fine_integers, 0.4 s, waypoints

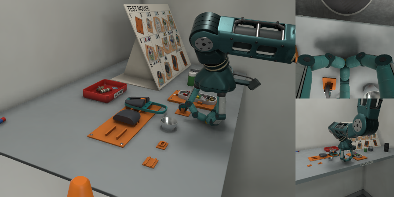R 277 -210 7, 1 0 -100, 90 44 1, 4, tips 0 -9 136, 10 6 137, -9 5 137. Base. Camera 633 317 307, -31 -87 -38, -95 30 8
27687,-20958,737,16583,26638,64,396,0,-914,13638,957,553,13670,-922,532,13712,0,0,0

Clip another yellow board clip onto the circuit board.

27441,-21422,2722,16700,26565,64,0,0,-650,13430,504,301,13308,-467,279,13335,0,0,0
